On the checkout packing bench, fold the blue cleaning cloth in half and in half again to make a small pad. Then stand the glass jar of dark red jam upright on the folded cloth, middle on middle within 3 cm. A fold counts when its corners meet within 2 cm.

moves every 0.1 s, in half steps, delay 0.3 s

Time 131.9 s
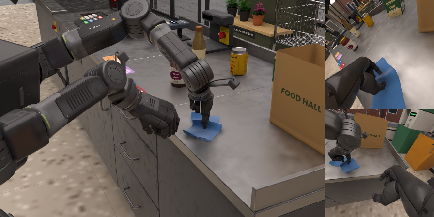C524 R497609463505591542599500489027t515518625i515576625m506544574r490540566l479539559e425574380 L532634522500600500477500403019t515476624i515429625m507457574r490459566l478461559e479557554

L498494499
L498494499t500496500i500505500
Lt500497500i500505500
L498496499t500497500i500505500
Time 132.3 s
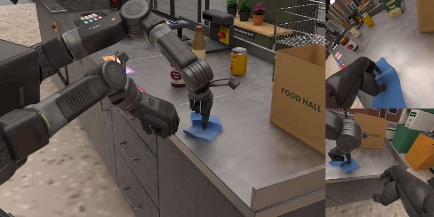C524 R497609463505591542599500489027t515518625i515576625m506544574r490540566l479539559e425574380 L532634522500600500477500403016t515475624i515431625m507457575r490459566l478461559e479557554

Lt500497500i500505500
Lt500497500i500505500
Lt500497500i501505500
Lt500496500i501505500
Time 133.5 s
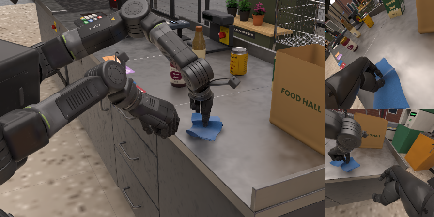C524 R497609463505591542599500489027t515518625i515576625m506544574r490540566l479539559e425574380 L532633522500600500477500403000t515465625i517447626m507457575r490459566l478461559e479557554

Lt501493498i501507498m500500499
Lt502489496i502512496m500500497r500500498l501500498
L498494499t502486495i503517494r500500497
L498486499497500501500m500500497l501499497
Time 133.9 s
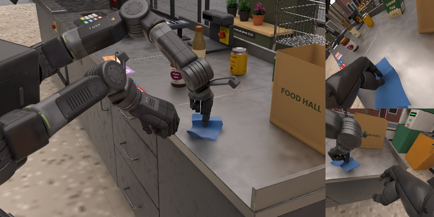C524 R497609463505591542599500489027t515518625i515576625m506544574r490540566l479539559e425574380 L532633522500600500477500403000t514463625i516446626m507457575r490459566l478461559e479557554

L498472499495500502500m500500497r500500497
L497462501493500501500m500500497r500500497l501500498
L497456501490500501500m500500497l500500498
L497452501486500504500m500500497r500500497l500500498
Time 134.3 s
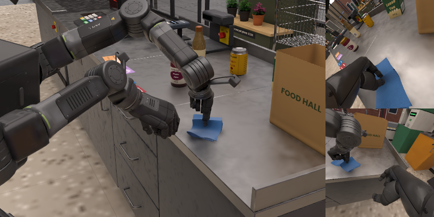C524 R497609463505591542599500489027t515518625i515576625m506544574r490540566l479539559e425574380 L532631522500600498477498403000t515464625i517448626m507457571r490459563l479460557e479556555

L499450502481500505500m500500497l500500498
L499450502473500508500m500500497r500499497l500499498
L497452501468500507500m500500497l500499498
L497452501466500508500r500499497l500499498
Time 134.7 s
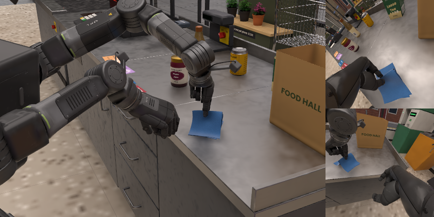C524 R497609463505591542599500489027t515518625i515576625m506544574r490540566l479539559e425574380 L532622522498599489478488403000t515464625i517448626m507457567r490459560l479460554e476552560

L497460501470500508500m500499498l500499498
L500468500475500507500r499499498
L498478499485502503500
Lm500499499r499499499
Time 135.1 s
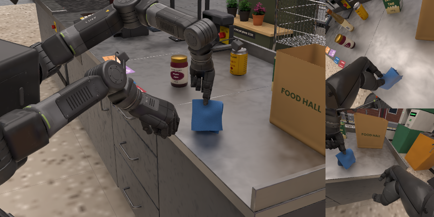C524 R497609463505591542599500489027t515518625i515576625m506544574r490540566l479539559e425574380 L532612521492594467479466408000t515464625i517448626m507456564r490458557l478459552e473552568

hold
Lr500499500
hold
hold
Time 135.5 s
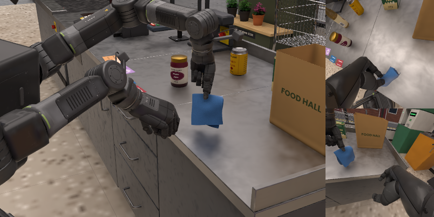C524 R497609463505591542599500489027t515518625i515576625m506544574r490540566l479539559e425574380 L532610521491591460479459411000t515464625i517449626m507455563r490458556l478458551e472552570

hold
hold
hold
hold
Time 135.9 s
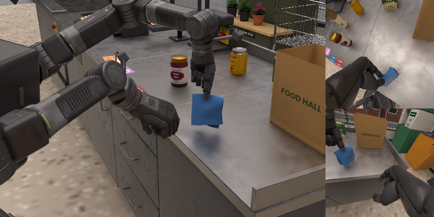C524 R497609463505591542599500489027t515518625i515576625m506544574r490540566l479539559e425574380 L532610521491591460479459411000t515464625i517449626m507455562r490457556l478458551e472552570

L500508509494498503500
L503518520486498504500
L506528533481498505500
L507532541479500504500
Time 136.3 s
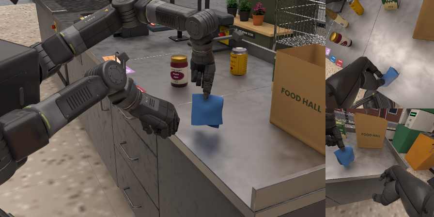C524 R497609463505591542599500489027t515518625i515576625m506544574r490540566l479539559e425574380 L532611521490591459479458412000t515464625i517449626m507455562r490457556l478458551e472553571

L507532548482500504500
L508528551486500504500e491536536
L510524552492500502500
L511522550495500502500
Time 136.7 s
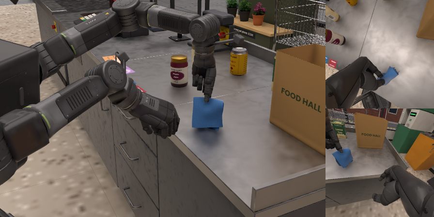C524 R497609463505591542599500489027t515518625i515576625m506544574r490540566l479539559e425574380 L534617529488584447481446418000t514464625i517449626m507455562r490457556l478458551e470559579

L511520550496500500500
L507522552
L507520552
L510520552
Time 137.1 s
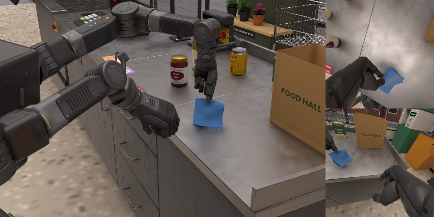C524 R497609463505591542599500489027t515518625i515576625m506544574r490540566l479539559e425574380 L536622539486581443482441421000t514464625i517449626m507455562r490457556l478458551e468564585

L511520550e497502505
L510520552
L510518552
L508520551
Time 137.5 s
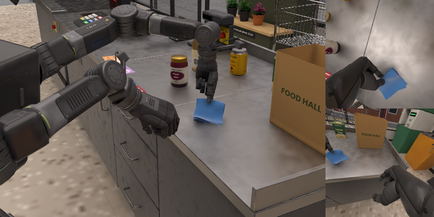C524 R497609463505591542599500489027t515518625i515576625m506544574r490540566l479539559e425574380 L538627550486581442482441421000t514464625i517449626m507455562r490457556l478458551e466566587

L507512541
L505508528
L501504514
hold
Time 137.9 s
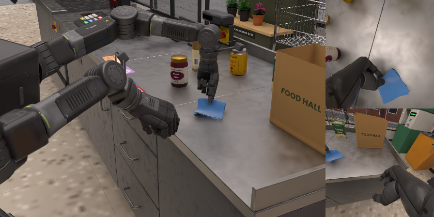C524 R497609463505591542599500489027t515518625i515576625m506544574r490540566l479539559e424574380 L541631560486581442482441421000t514464625i517449626m507455562r490457556l478458551e466568589

L497496501
hold
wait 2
L499498506496498500500
L501500514490496501500
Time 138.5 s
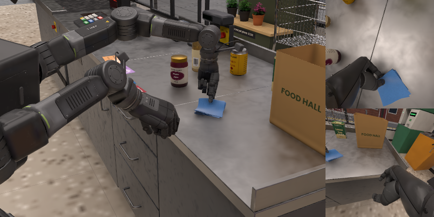C524 R497609463505591542599500489027t515518625i515576625m506544574r490540566l479539559e424574380 L541632562487581443482441421000t514464625i517448626m507455562r490457556l478458551e466568589

L502504522485494503500e501506498
L503504523482492504500e503508499
L502504522483492502500e502510501
L501506519486494501500e503508502
L499502513490498501500e505504496
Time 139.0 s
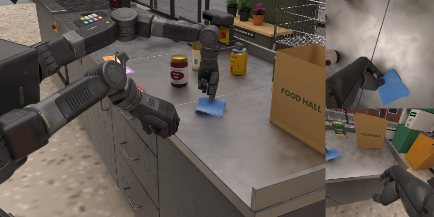C524 R497609463505591542599500489027t515518625i515576625m506544574r490540566l479539559e425574380 L542633565487576436486435426000t514464625i517448626m507455562r490457556l478458551e465569590

L500500509493500501500e507502495
L499498502
hold
hold
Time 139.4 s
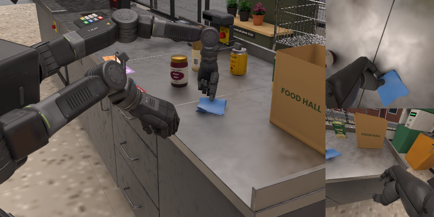C524 R497609463505591542599500489027t515518625i515576625m506544574r490540566l479539559e425574380 L542634569488569429489428432000t514464625i517448626m507455562r490457556l478458551e466570590

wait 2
L498498499
L498496499504500500500t502486496i502511496m500500501l500500501
L497494498512498500500t501496498i500500499m500501505r500502504l501502502
L497492496520498497500t501507499i498485501m500502510r500503508l501503505
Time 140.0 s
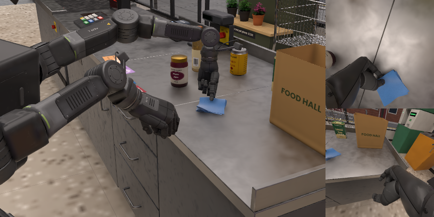C524 R497609463505591542599500489027t515518625i515576625m506544574r490540566l479539559e425574380 L543634569489568428489427432000t514464625i517448626m507455562r490457556l478458551e466570589

L497490498531500494500t500510499i497481501m500501508r500502506l501502507
L498490499538500494500t500511499i497480499m500500506
L503492502541500493500t500507500i499487498r500500502
L511496504538500494500t500502500i499490498m500500502r500500502l500500502
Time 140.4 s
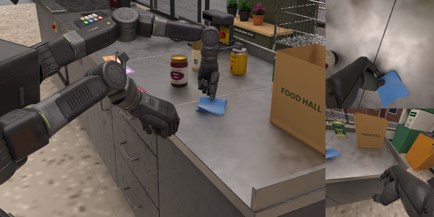C524 R497609463505591542599500489027t515518625i515576625m506544574r490540566l479539559e425574380 L543634569490575435489434426001t515466624i516444627m507457569r490460561l479461554e466567589

L518498508538500494500r500500502
L523498508541500493500i499495500r500500502
L523498508541500493500i499497501
L520496509536500493500i500499502
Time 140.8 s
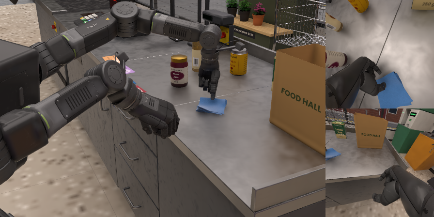C524 R497609463505591542599500489027t515518625i515576625m506544574r490540566l479539559e425574380 L545633571493590458486457411017t515475624i515430624m507456573r490460564l479461559e468562584

L516492512531500494500i500503501
L512482511523500497500i501505501
L504468509515500497500
L498450503511500497500i500503500
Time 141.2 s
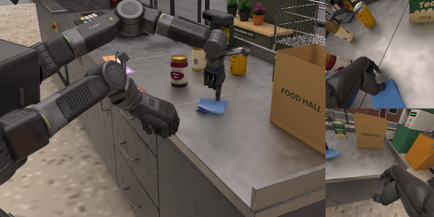C524 R497609463505591542599500489027t515518625i515576625m506544574r490540566l479539559e425574380 L550633574497599483485483403018t515475624i514426625m507456574r490460566l478461560e472560575

L491434495511500497500
L486430488510500499500
L485438487510500499500
L488456489507500499500
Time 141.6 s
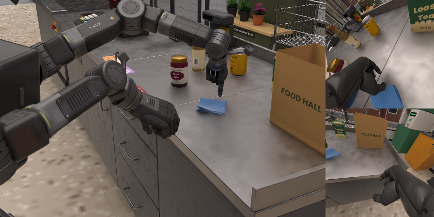C524 R497609463505591542599500489027t515518625i515576625m506544574r490540566l479539559e425574380 L551626576499600494485494401016t515475624i515431625m507456574r490460566l478461560e472556573

L492478493
hold
hold
hold
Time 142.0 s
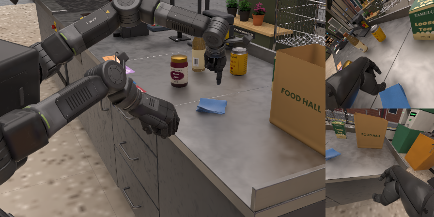C524 R497609463505591542599500489027t515518625i515576625m506544574r490540566l479539559e425574380 L549616574500600500485500401016t515475624i515431625m507456574r490460566l478461560e470551572

hold
Lt500504501i500495501m499500504r500500501
Lt500515502i501483502m499499520r500502512l501501504
Lt500528501i503473501m497478542r499493537l501500525
Lt501532498i503471498m497445546r495457554l497477546
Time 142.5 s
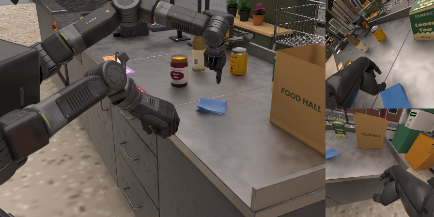C524 R497609463505591542599500489027t515518625i515576625m506544574r490540566l479539559e425574380 L549616574499600500485500401016t515475624i515431625m507456574r490460566l478461560e470551572

Lt501524497i505481498m498446531r498434542l492442540
Li504489498m500462510r499448520l492437518
Lm501481500r501475501l496460499
Lr500488498l500485495
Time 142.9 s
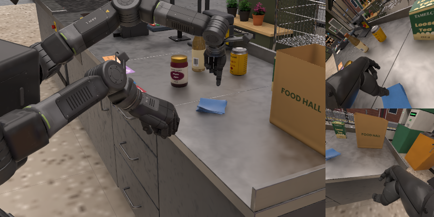C524 R497609463505591542599500489027t515518625i515576625m506544574r490540566l479539559e425574380 L549616574499600500485500401077t515504625i518401626m503424623r488440615l478454597e470551572

L496492500
L494476503
L490458510501502498500l500497499
L483434518501504498500
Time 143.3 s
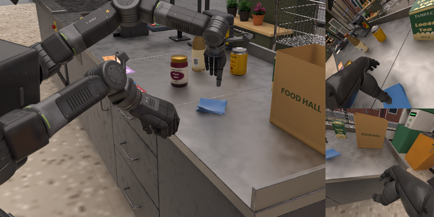C524 R497609463505591542599500489027t515518625i515576625m506544574r490540566l479539559e425574380 L549616574499600500485500401096t515512623i521395624m504394626r487397622l472400604e470551573

L474422529500504500500l500498499
L465424547500504500500
L452444565500506500500
L441468579500508500500
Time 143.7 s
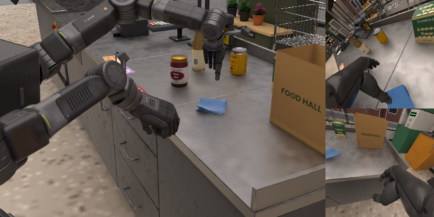C524 R497609463505591542599500489027t515518625i515576625m506544574r490540566l479539559e425574380 L547606577500600500483500402096t516512623i521395624m504394625r487393622l472397603e465547576

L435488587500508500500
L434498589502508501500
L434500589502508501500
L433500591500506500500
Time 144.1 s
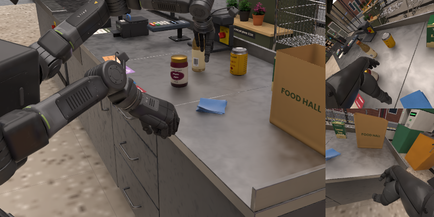C524 R497609463505591542599500489027t515518625i515576625m506544574r490540566l479539559e425574380 L537597591500600500478500402096t516512623i521395624m504394625r487393622l472396602e453547592

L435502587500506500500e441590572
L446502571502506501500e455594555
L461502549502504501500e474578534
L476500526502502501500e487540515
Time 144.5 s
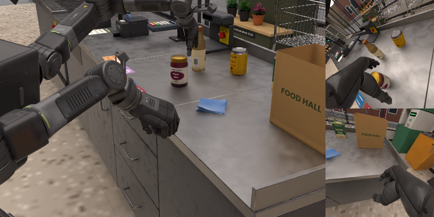C524 R497609463505591542599500489027t515518625i515576625m506544574r490540566l479539559e425574380 L523597609501600500473500404096t516512623i521395624m504394625r487393622l472396602e438560608

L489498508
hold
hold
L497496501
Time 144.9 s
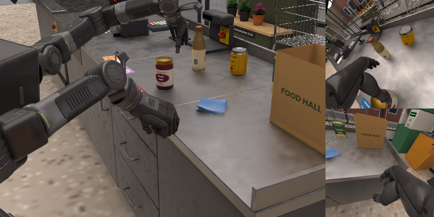C524 R497609463505591542599500489027t515518625i515576625m506544574r490540566l479539559e424574380 L517598618501600500470500405096t516512623i521395624m504394625r487393622l472396602e435571613

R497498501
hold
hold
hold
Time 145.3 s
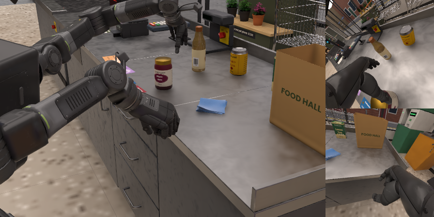C524 R497609463505591542599500489027t515518625i515576625m506544574r490540566l479539559e425574380 L517598618500600500470500404096t516512623i521395624m504394625r487393622l472396602e435570612

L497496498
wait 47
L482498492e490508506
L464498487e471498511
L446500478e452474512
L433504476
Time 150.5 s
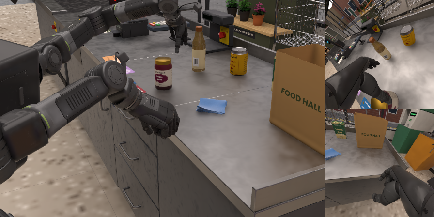C524 R497609463505591542599500489027t515518625i515576625m506544574r490540566l479539559e424574380 L517598618500600500470501404096t516512623i521395624m504394625r487393622l472396602e434571613

L432516478
L442530481497500501500
L464546487
L485554494
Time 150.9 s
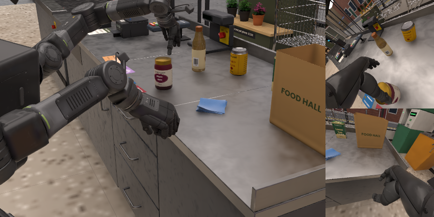C524 R497609463505591542599500489027t515518625i515576625m506544574r490540566l479539559e425574380 L506599614501600501470501405096t516512623i521395624m504394625r487393622l472396602e422564615

L497560498
L498556499
L497546498
L497534498
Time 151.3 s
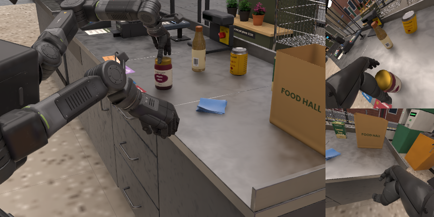C524 R497609463505591542599500489027t515518625i515576625m506544574r490540566l479539559e425574380 L500609612500600500470500404096t516512623i521395624m504394625r487393622l472396602e417562615

L498516499
L498504499
hold
Lt499493501i500506501m500503500r500503500l500502501
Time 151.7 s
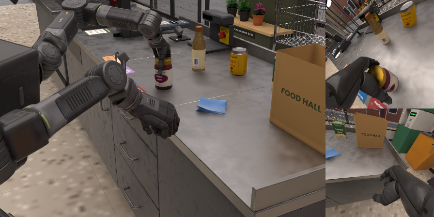C524 R497609463505591542599500489027t515518625i515576625m506544574r490540566l479539559e425574380 L500619612500600499470500405096t516512623i521395624m504394625r487393622l472396602e418563616

Lt499487501i500512501m500508500r500509500l500506503
Lt500485501i500515501m500512500r500512500l500508504
Lt500487500i500512500m500512500r500512500
Lt500488500i500512500m500512500r500512500l500505502
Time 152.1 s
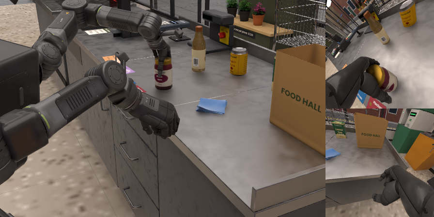C524 R497609463505591542599500489027t515518625i515576625m506544574r490540566l479539559e425574380 L500619612500600499470500405092t515506624i521401625m504397625r487397622l472398604e418563616

Lt500494500i500510500m500512500r500512500l500507503
Lt500497500i500501500m500507500r500507500l500509503
Lt501484499i500506500m500499500
Lt502468496i499513499m500501499
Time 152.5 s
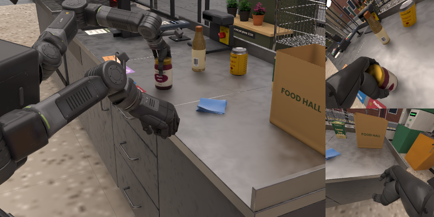C524 R497609463505591542599500489027t515518625i515576625m506544574r490540566l479539559e425574380 L500619612500600500470500404066t515494624i521413625m504412625r487412622l472406607e418563616

Lt503459492i499519498m500505499
Lt502463492i499522498m500509499
L498496499i499525498m501512499r500502500l500502500
hold
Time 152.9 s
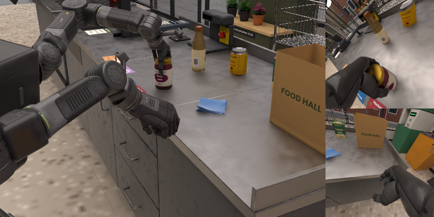C524 R497609463505591542599500489027t515518625i515576625m506544574r490540566l479539559e425574380 L500619612500600500470500404063t515489624i521411625m504410625r487415622l472414610e418563616

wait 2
L499484497
L501468494
L505450491
L506440485
L517438470500502500500
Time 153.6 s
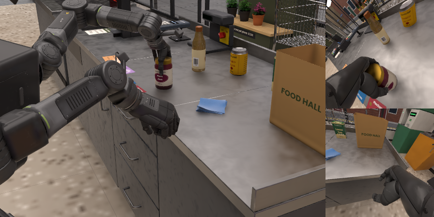C524 R497609463505591542599500489027t515518625i515576625m506544574r490540566l479539559e425574380 L500618612500600499470499404063t515489624i521411625m504411625r487417622l472416610e418563616

L528446458500504500500e551530495
L530468459e552530493
L524486465502504501500e543526492
L518492469
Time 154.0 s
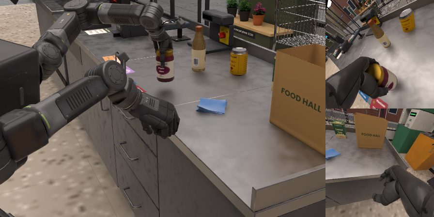C524 R497609463505591542599500489027t515518625i515576625m506544574r490540566l479539559e425574380 L503607607500600499470499405063t515489624i521411625m504411625r487417622l472416610e424566615

L519492467501504498500e542542491
L519494470e538534489
L519494470500502500500e524478486
L523494463500504500500e515422478
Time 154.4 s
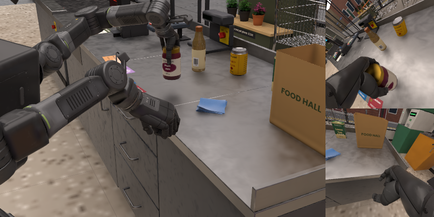C524 R497609463505591542599500489027t515518625i515576625m506544574r490540566l479539559e425574380 L508605601499600500467500405063t515489624i521411625m504411625r487417622l472416610e433573614

L529488457e515402469
L534490448499506497500e527418460
L544492438498506499500e540428449
L551492430498508499500
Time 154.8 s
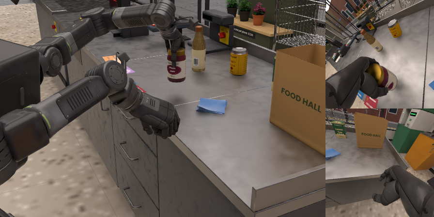C524 R497609463505591542599500489027t515518625i515576625m506544574r490540566l479539559e424574380 L514606594499600500465500406063t515489624i521411625m504411625r487417622l472416610e438563609

L553494427500508500500
L552492424501508498500
L552492424499508497500
L550494427499508497500e553484438
